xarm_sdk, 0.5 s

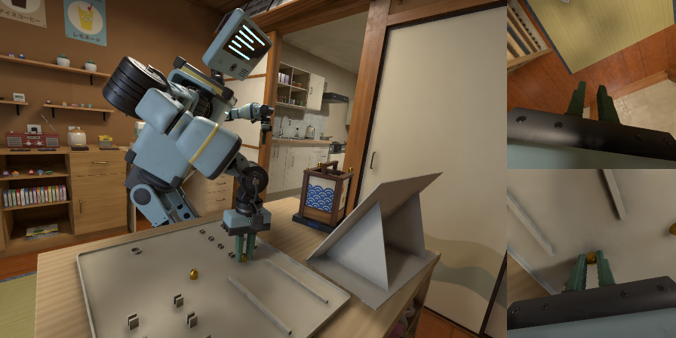R 284 -553 25, 0 1 -100, -90 -43 0, 17. L 380 433 239, 0 0 -100, -1 100 0, 20. Base. Camera 265 -1092 360, 4 98 -19, 100 -2 9
right.set_servo_cartesian([283.6, -553.5, 25.3, -179.9, 0.5, -64.4])
right.set_gripper_position(132)
left.set_servo_cartesian([379.8, 433.4, 239.3, 179.8, 0.0, -179.6])
left.set_gripper_position(153)
base.move(0.0, 0.0, 0.0)

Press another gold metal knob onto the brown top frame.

right.set_servo_cartesian([365.4, -494.9, 90.8, -180.3, 0.3, -65.2])
right.set_gripper_position(0)
left.set_servo_cartesian([379.9, 433.6, 239.3, 179.9, 0.0, -179.6])
base.move(-0.1, -0.1, 0.0)
